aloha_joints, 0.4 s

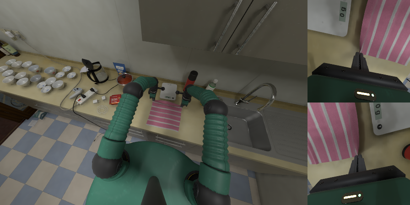R joints 2 71 18 62 -24 47 -72, 628 -120 70, 4 0 -100, 100 5 4, 2. L joints -1 69 7 64 -10 45 -78, 629 155 72, 4 0 -100, -100 -4 -4, 2. Torso joints 827. Base. Camera 103 17 913, 50 13 -86, 25 -97 0
[-0.014, 1.208, 0.122, 1.111, -0.173, 0.783, -1.359, 0.02, 0.029, 1.245, 0.322, 1.085, -0.423, 0.824, -1.258, 0.02, 0.827, 0.000, 0.000, 0.000]

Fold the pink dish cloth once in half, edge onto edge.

[-0.053, 0.849, 0.064, 1.758, -0.208, 0.374, -1.253, 0.01, 0.010, 0.880, 0.231, 1.724, -0.485, 0.425, -1.063, 0.01, 0.827, 0.000, 0.000, 0.000]
